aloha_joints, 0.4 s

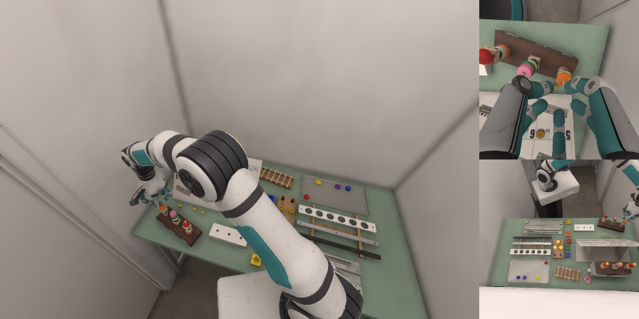R joints -44 43 80 0 56 31, 514 443 184, 0 0 -100, 97 23 0, 36, tips 0 -25 147, 24 -8 147, 15 21 146, -15 21 146, -25 -8 146. Torso joints 780. Base. Camera 22 179 877, 69 -10 -72, -14 -99 0
[-0.772, 0.758, 1.394, 0.001, 0.986, 0.539, 0.22, 0.000, -0.025, 0.147, 0.024, -0.008, 0.147, 0.015, 0.021, 0.146, -0.015, 0.021, 0.146, -0.025, -0.008, 0.146, 0.780, 0.000, 0.000, 0.000]

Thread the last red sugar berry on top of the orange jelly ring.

[-0.722, 0.608, 1.650, 0.002, 0.880, 0.488, 0.14, 0.000, -0.017, 0.144, 0.014, -0.005, 0.143, 0.010, 0.013, 0.143, -0.009, 0.014, 0.143, -0.016, -0.005, 0.143, 0.780, 0.000, 0.000, 0.000]
